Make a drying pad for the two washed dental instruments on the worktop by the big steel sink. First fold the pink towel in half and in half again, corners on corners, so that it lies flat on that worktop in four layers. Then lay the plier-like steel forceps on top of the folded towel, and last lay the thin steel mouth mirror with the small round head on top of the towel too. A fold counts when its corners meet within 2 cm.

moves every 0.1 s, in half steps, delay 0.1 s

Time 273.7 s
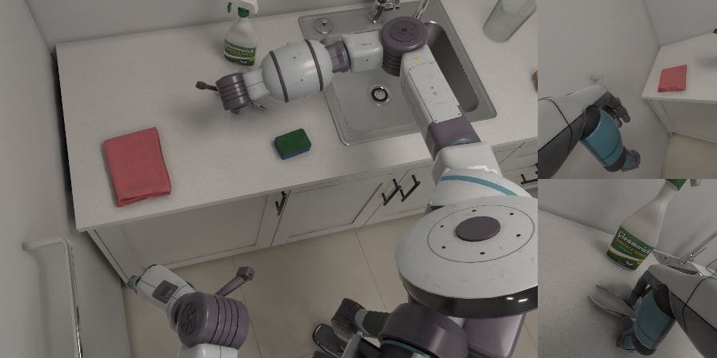C564 R506824467501600502539498592013t524533634i526580635m508554593e605744461 L473747300500600500587500450060t521482653i530402655m505402654e489705171

R500502500t500499500i500499500
R500498500t500502499i500497499m500500498
Rt500501499m500500497
R500496500t500502499i500496499m500500496
R500492500t500503499m500500497
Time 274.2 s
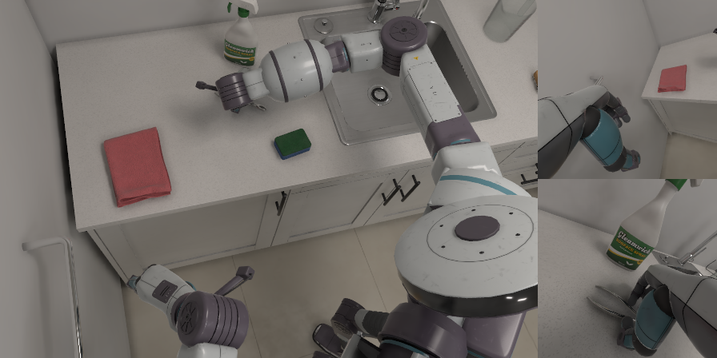C564 R507824467501600502539498592011t524535633i526578635m508554591e605744461 L473747300500600500587500450060t521482653i530402655m505402654e489705171

R500488500i500497499m500500496
R500482500t500504499i500496499m500500496
R500478500i501496499m500500496
R500474500t500503499i500496499m500500497
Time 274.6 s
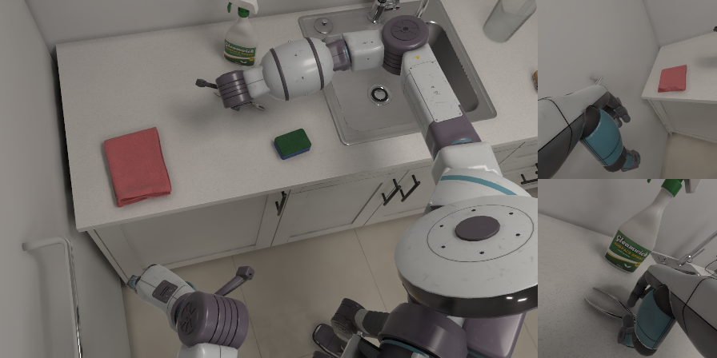C564 R506820467501600502539497592006t524538632i527574634m508555586e605743462 L473747300500600500587500450060t521482653i530402655m505402654e489705171

R500472500t500504499i500496499m500500498
R500468500t500501502i500500502m500500509
R500470500t500503502i500498502m500500509e501482503
R500482500t500503502i500497502
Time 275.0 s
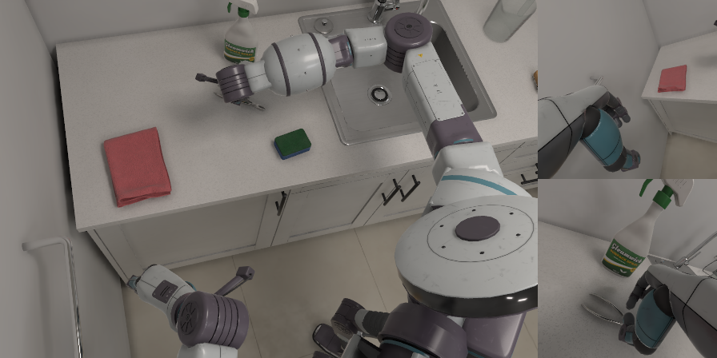C564 R507813467501600502539497592001t524541633i527572635m509554591e606740462 L473747300500600500587500450060t521482653i530402655m505402654e489705171

Rt500505500i501495500
Rt500505500i501495500
Rt500499500i499505500
R500502500t500494500i499510500
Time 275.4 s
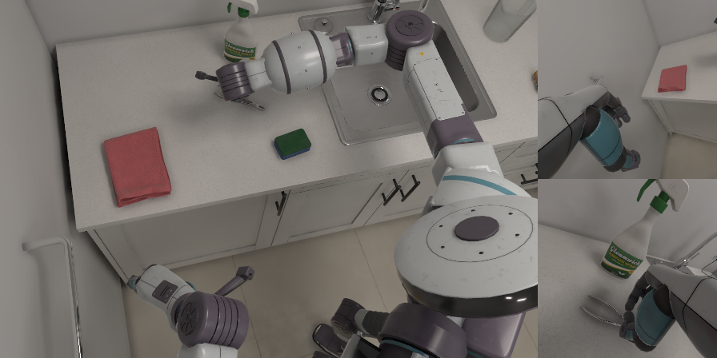C564 R507813467501600502539497592000t524546633i528567636m509554593e606739462 L473747300500600500587500450060t521482653i530402655m505402654e489705171

R501506498t500490500i498513500
R501510498t500489500i499512500
R501512498t500489500i499511500
R503514499t500490501i499510499
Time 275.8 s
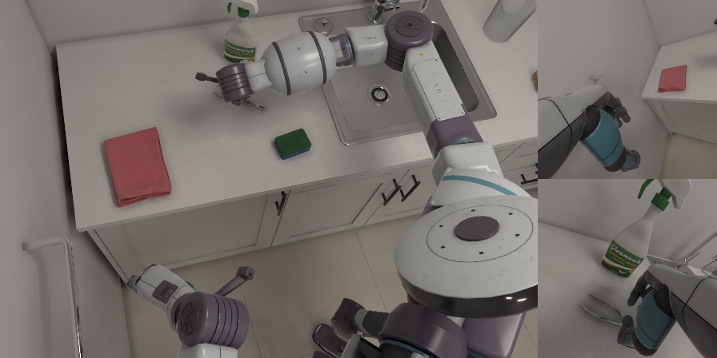C564 R507814467501600502539497592015t524533633i526583635m508555593e606740462 L473747300500600500587500450060t521482653i530402655m505402654e489705171

R503514499i499506500
R503514499t500497500i499503500
R501514498t500499499
R501516498
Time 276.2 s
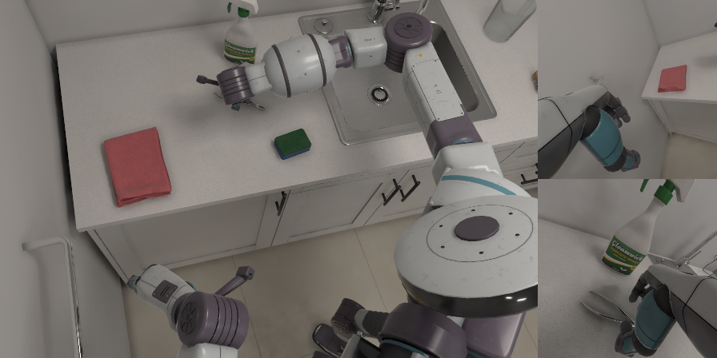C564 R507817467501600502539497592024t524527634i525589635m508555593e606741462 L473747300500600500587500450060t521482653i530402655m505402654e489705171

R500516500
R500518500
R500520500
R500520500
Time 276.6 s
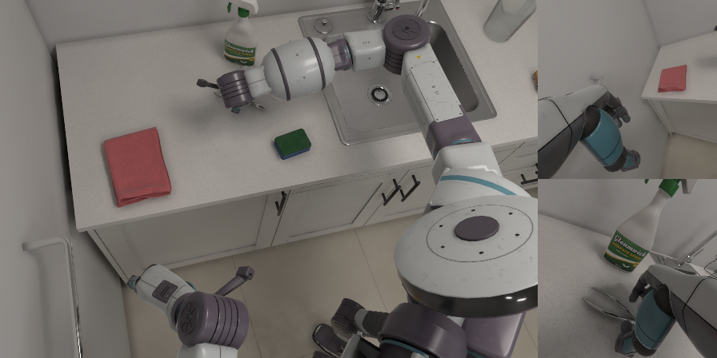C564 R507821467501600502539497592024t524527633i525589635m508555593e606743462 L473747300500600500587500450060t521482653i530402655m505402654e489705171

R500520500
R502516501
R502510501
hold
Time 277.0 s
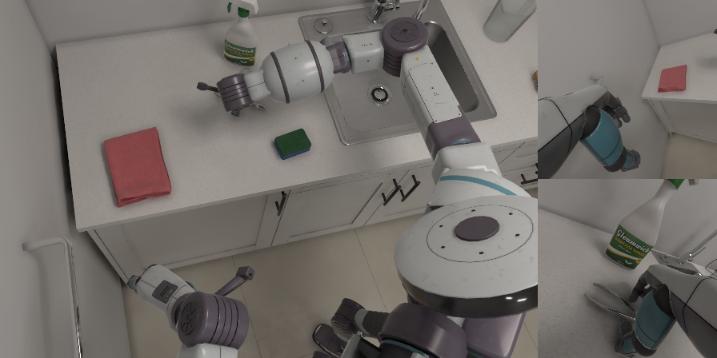C564 R507824467501600503539497592024t524527633i525589635m508555593e605744461 L473747300500600500587500450060t521482653i530402655m505402654e489705171

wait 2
Rt500503501i500497501
Rt500505501i501496501
hold
Ri501495500
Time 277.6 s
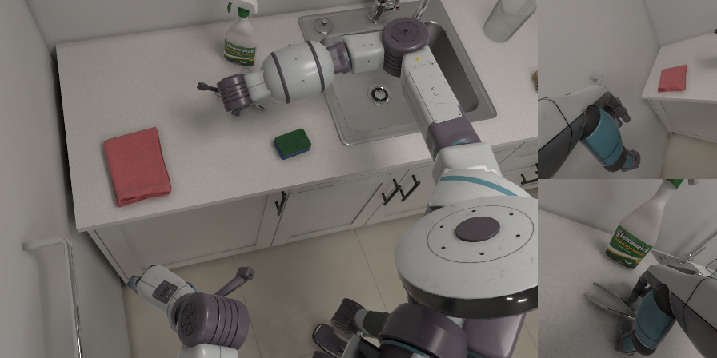C564 R507824467501600503539497592021t524530633i525587635m508555593e605745461 L473747300500600500587500450060t521482653i530402655m505402654e489705171

Rt500502500i500495500
Rt500502500i500495500
Rt500502500i500496500
Rt500503500i501496500
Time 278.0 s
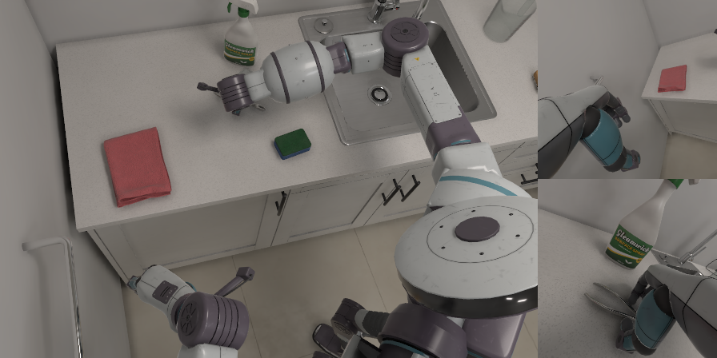C564 R507824467501600502539498592015t524532633i526581635m508555593e605745461 L473747300500600500587500450060t521482653i530402655m505402654e489705171

Rt500504501i501496501
Ri500496501
Rt500504501i499502501
Rt500504500
Rt500500499i500498499
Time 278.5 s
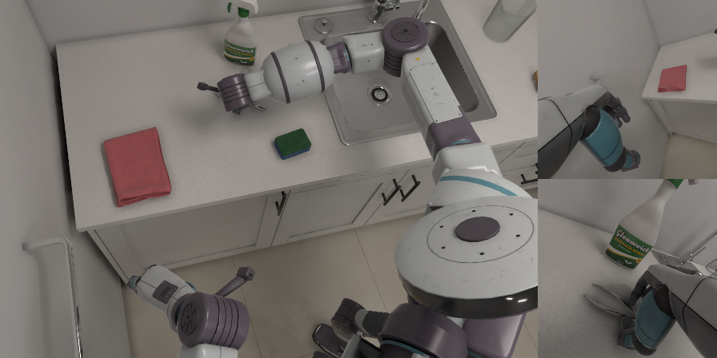C564 R507824466501600502539498592010t524536633i526578635m508555593e606745462 L473747300500600500587500450060t521482653i530402655m505402654e489705171

Rt501501499i501495499m500500498
Rm500499496
Rt500502500i500497500
Rt500503500m500500496
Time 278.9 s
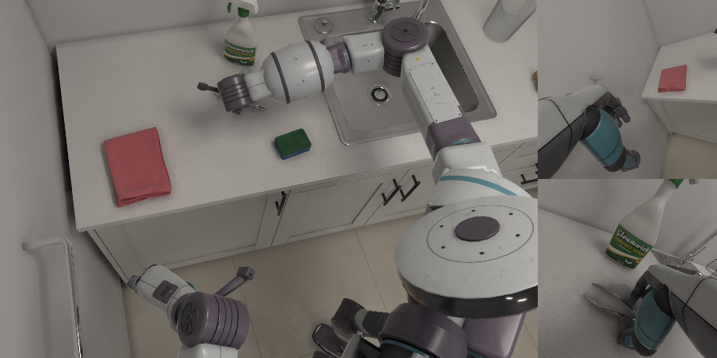C564 R507824467501600502539498592009t524536633i527576634m509554590e606745461 L473747300500600500587500450060t521482653i530402655m505402654e489705171

hold
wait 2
R500504500t500503499i500497499m500500498
R500500500e496492500
R500498500
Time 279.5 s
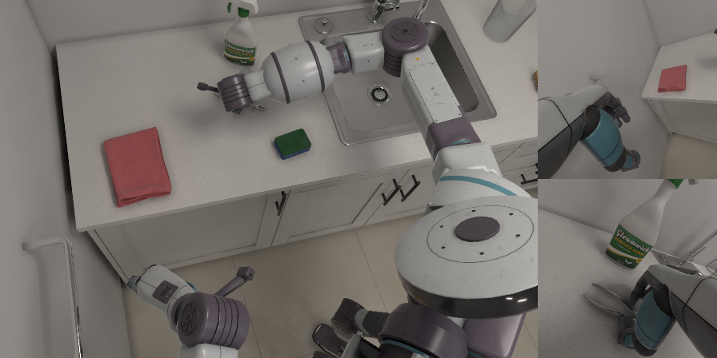C564 R507824467501600502539497592009t524536633i526576635m509554586e605745461 L473747300500600500587500450060t521482653i530402655m505402654e489705171

R499494502
R502490501t500503499i500496499m500500499
R502484501m500500498
R500480500m500501498
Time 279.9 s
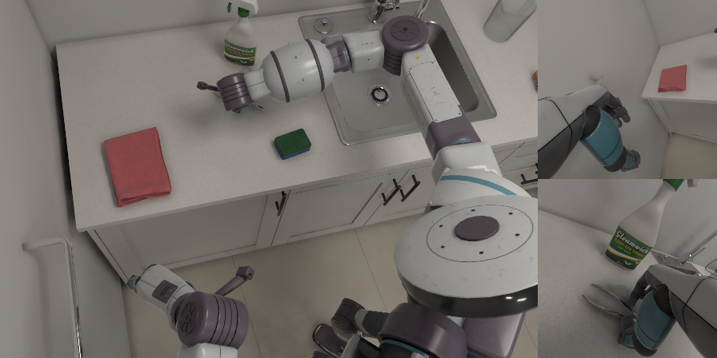C564 R507822467501600502539497592007t524537633i527575635m509554585e606743462 L473747300500600500587500450060t521482653i530402655m505402654e489705171

R500480500t500502500i500498500m500501498
R500478500t500502500i500498500m500501498
R498478499t500500501i500501501m500499510
R498484499t500503501i500498501
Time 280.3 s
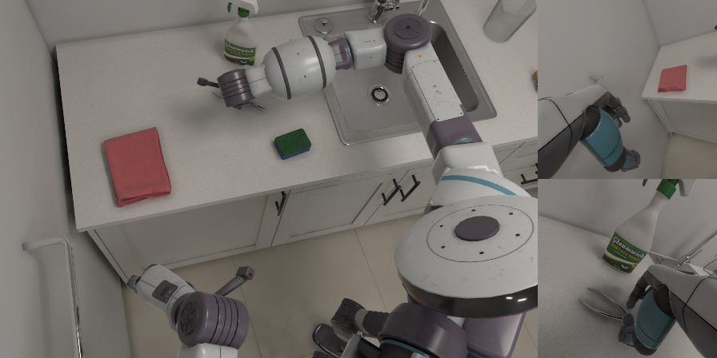C564 R508818467501600502539497592003t524540632i527572634m509555582e606742462 L473747300500600500587500450060t521482653i530402655m505402654e489705171

Rt500505501i500497501
Ri500496501
Rt500505500i501495500
Rt500504500
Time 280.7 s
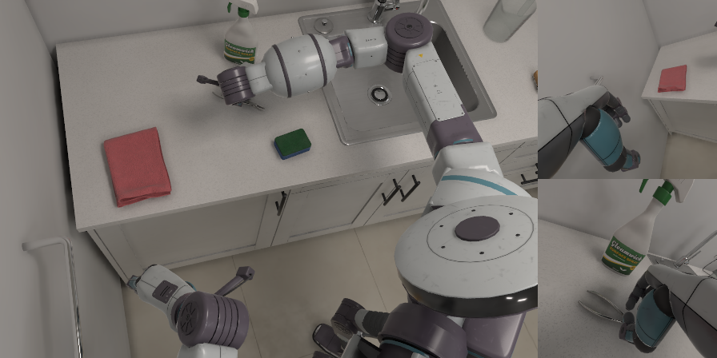C564 R507816467501600502539497592000t524544633i527569635m509554593e606741462 L473747300500600500587500450060t521482653i530402655m505402654e489705171

R503500499t500498500i499506500
R506502497t500493500i498511500
R512506495t500489500i498513500
R520508493t500491501i499509500
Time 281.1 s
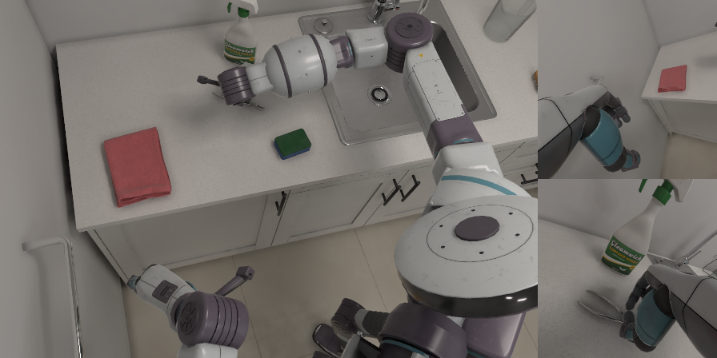C564 R508816466501600502539497592000t524544633i527572635m509554593e607741462 L473747300500600500587500450060t521482653i530402655m505402654e489705171

R526510489t500494500
R527512487503498499500
R524516490i500501500
R515518492
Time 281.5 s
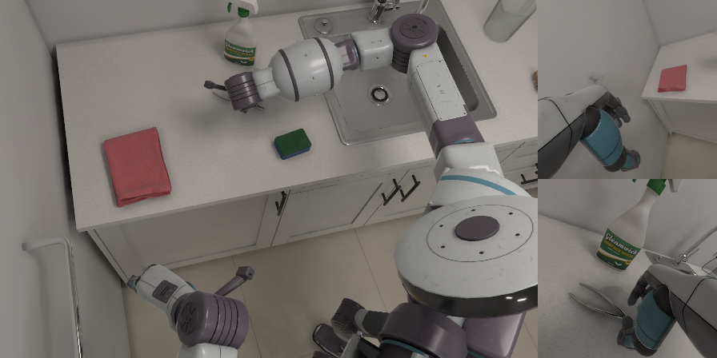C564 R514819464501600504538496593012t524535633i526581635m509554593e611743463 L473747300500600500587500450060t521482653i530402655m505402654e489705171

R506518497
R503518499
R500518500
R500512500
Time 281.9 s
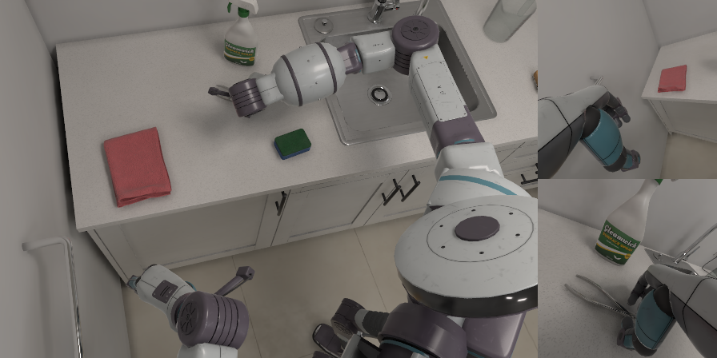C564 R515822463501600504538496593013t524535633i526582635m509554593e612744463 L473747300500600500587500450060t521482653i530402655m505402654e489705171

R500508500
hold
hold
hold
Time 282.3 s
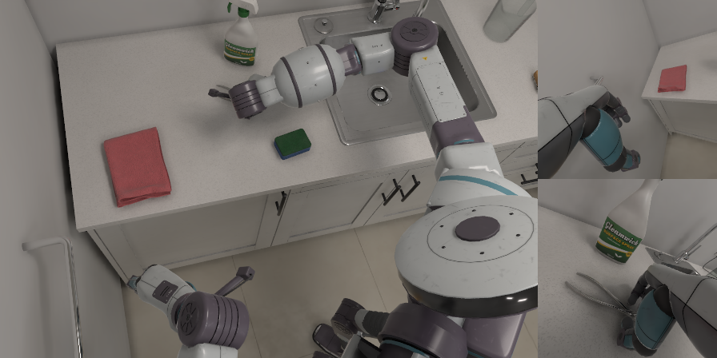C564 R515824463501600504538496593013t524535633i526582635m509554593e612745462 L473747300500600500587500450060t521482653i530402655m505402654e489705171

R500504500504500497500t500503500i500497500
R500504500508500498500t500505500i500495500e485496499
R500504500506500497500
Ri501495500
Ri501495500
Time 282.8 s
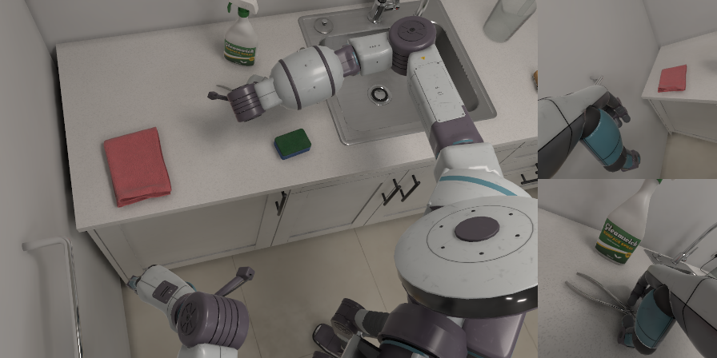C564 R515824463503600507538492592007t524538633i526578635m509554593e610744462 L473747300500600500587500450060t521482653i530402655m505402654e489706171

Ri501495500
Rt500502501i500495500
Rt500503501i500495500
Rt500504501i500495500
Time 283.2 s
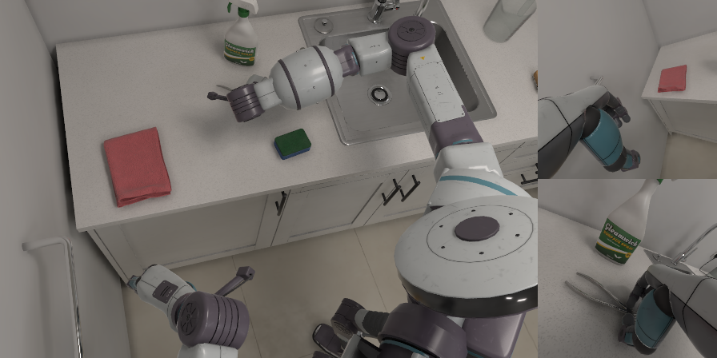C564 R515824463503600507538492592003t524540633i527572635m509554593e610744462 L473747300500600500587500450060t521482653i530402655m505402654e489705171

Rt500504500i501495500
R499502502t500502499i500498498
R499500502i501497498m500500498
R499498502t501504498i501496498m500500497
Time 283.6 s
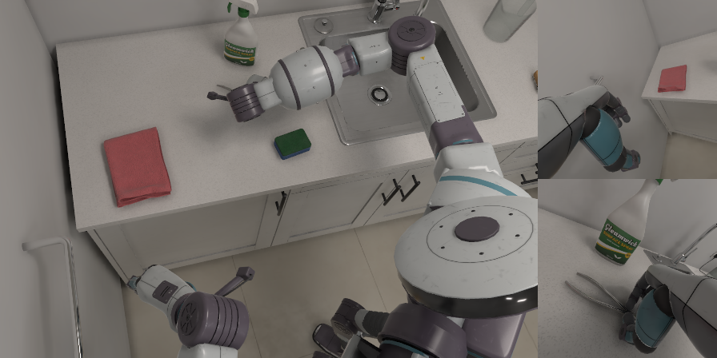C564 R515824463503600507538492592000t524542633i527569636m509554593e610744462 L473747300500600500587500450060t521482653i530402655m505402654e489706171

R500494500m500500497
R500490500t500505498m500500497
R500488500
R500486500t501507497i501495498m500500498
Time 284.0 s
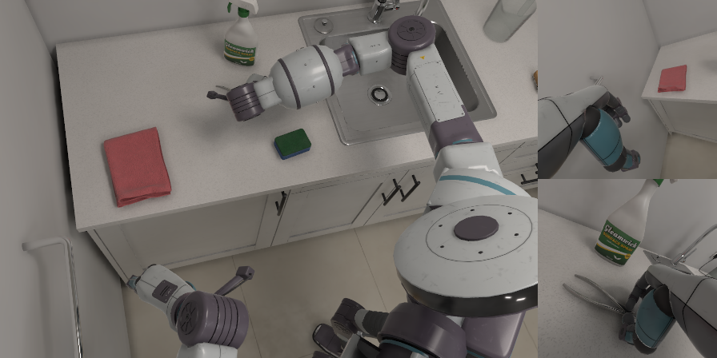C564 R515823463503600507538492592000t524542633i528568635m509554589e610744462 L473747300500600500587500450060t521482653i530402655m505402654e489706171

R501486498
Rt501508497i501494497m500500498
R500498500
Rt501509496i501493496m500500498
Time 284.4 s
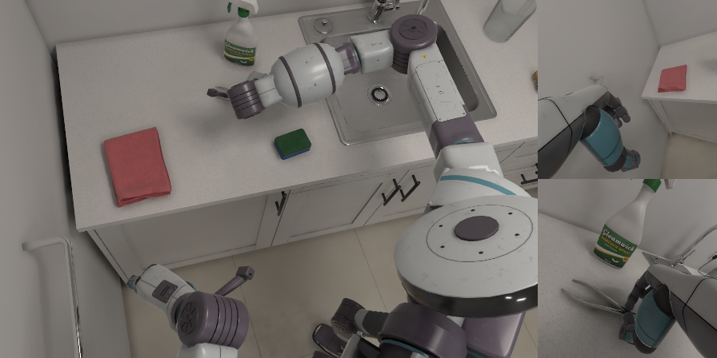C564 R515820463503600507538492592000t524542633i528568636m509554587e610743463 L473747300500600500587500450060t521482653i530402655m505402654e489706171

hold
R500498500t501510495i501492495m500500498
R500492500
R500486500t501511495i501490495m500500498
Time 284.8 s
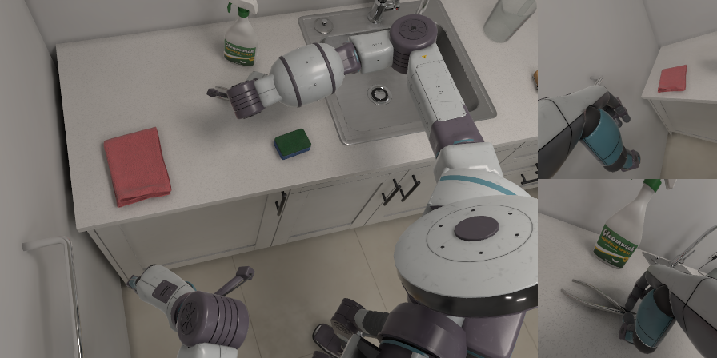C564 R515820463503600507538492592000t524542634i528568636m509554585e610743463 L473747300500600500587500450060t521482653i530402655m505402654e489706171

R500480500
R501476498t502512494i502489494m500501498
R500472500
R500474500
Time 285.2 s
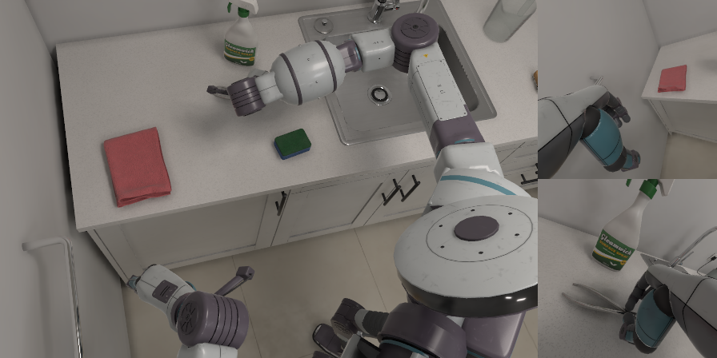C564 R515815463503600507538492592000t524542634i527568636m509555583e611741463 L473747300500600500587500450060t521482653i530402655m505402654e489706171

R500484500t502514493i502488493m500500499
R500494500
Ri503487492m500500498
Rt503515492
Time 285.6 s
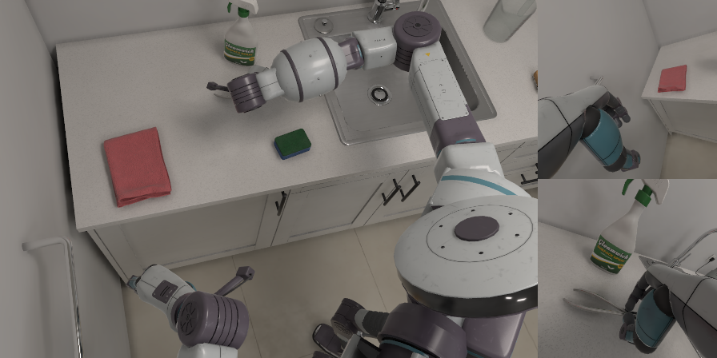C564 R515813463503600507538492592000t524543634i527568636m509555582e611740463 L473747300500600500587500450060t521482653i530402655m505402654e489706171

R500500500500498500500
R495500497500492500500t502516492i501485491m500500499
R490500493500484500500e502488501
R483500486500470500500
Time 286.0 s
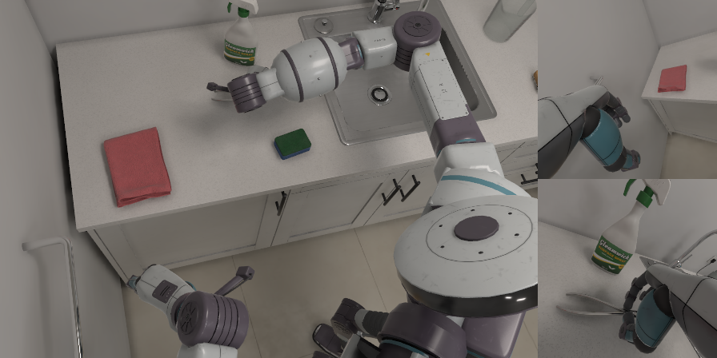C564 R515813463503600507535492593000t524543634i530568637m509555580e611740463 L473747300500600500587500450060t521482653i530402655m505402654e489706171

R475500479499458502500
R469500474499446502500
R463498471499436502500
R460500469499432502500e529486505
